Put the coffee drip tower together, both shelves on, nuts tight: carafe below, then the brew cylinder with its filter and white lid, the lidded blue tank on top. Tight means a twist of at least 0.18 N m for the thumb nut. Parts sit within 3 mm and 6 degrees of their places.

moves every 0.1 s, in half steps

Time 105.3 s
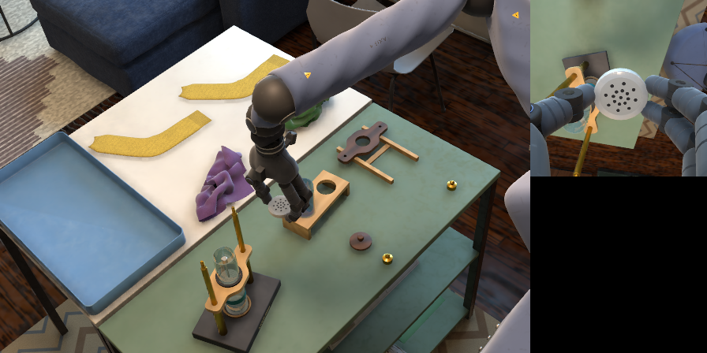C547 R470805508500600500580500440049t500464676i515536678m485536678e571693534

R407486469
R403496474e433494447
R404502477e434496445
R406514477
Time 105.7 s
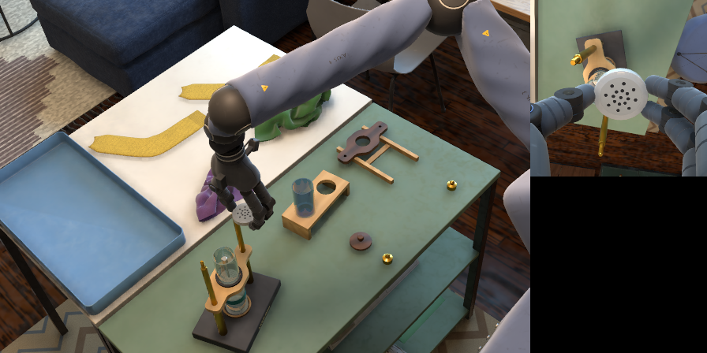C547 R450802502501600500580499440049t500464676i515536678m485536678e554694523

R411528480
R434556488
R459578494
R481582499
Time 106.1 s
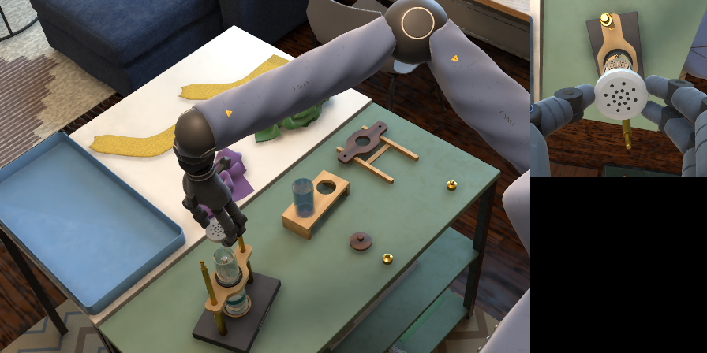C547 R435813498501600500580499440049t500464676i515536678m485536678e540703517

R494572498
R500556500
R500540500
R499522502
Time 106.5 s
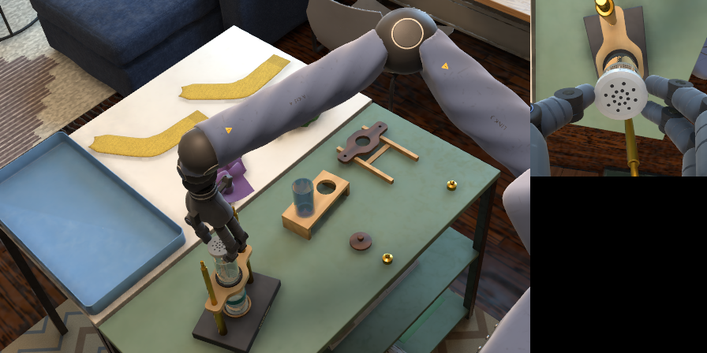C547 R435825498500600500580500440049t500464676i515536678m485536678e537710520

hold
hold
hold
R497506501
R499508504
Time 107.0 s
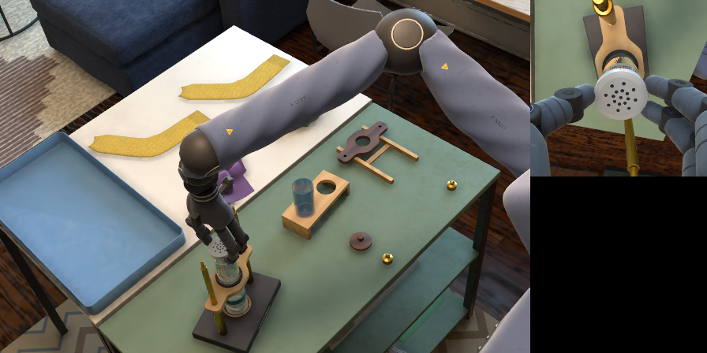C547 R435825498500600500580500440049t500464676i515536678m485536678e538711520

R499510504
R500512504e507486499
R499512502e508488501
R497512501e507492503
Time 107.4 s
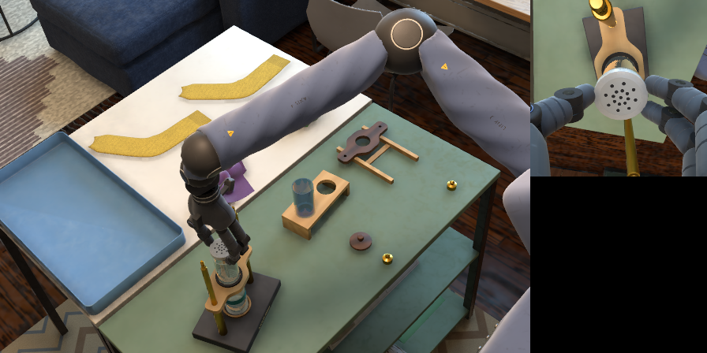C547 R436827498500600500580500440049t500464676i515536678m485536678e538711520

R497512501
R499512502
R499510502
R497510501
